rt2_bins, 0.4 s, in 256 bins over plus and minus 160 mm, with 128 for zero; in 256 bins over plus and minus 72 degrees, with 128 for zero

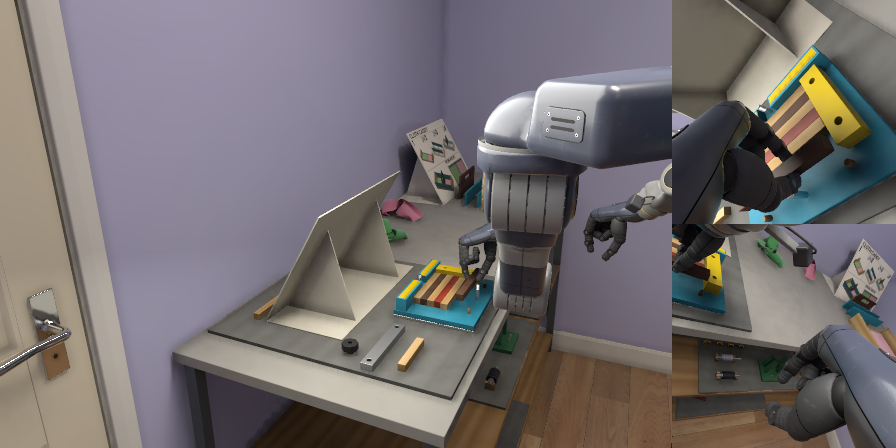R 376 -256 143, 18 3 -98, 97 14 18, 11, tips 15 29 124, 15 66 126, 6 44 74, -10 40 66, -21 40 59. L 508 -27 76, -13 19 -97, -77 -64 -3, 3, tips 15 -34 124, 16 -59 125, 6 -45 62, -10 -43 56, -22 -42 51. Base. Camera -435 667 596, 88 -34 -32, -37 -93 -4

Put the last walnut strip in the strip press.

0 128 128 128 128 128 128 226 128 128 128 128 128 128 128 128 128 128 128 128 128 128 128 127 129 116 130 128 130 255 128 134 130 127 122 130 128 128 128 128 128 128 128 128 128 128 128 128
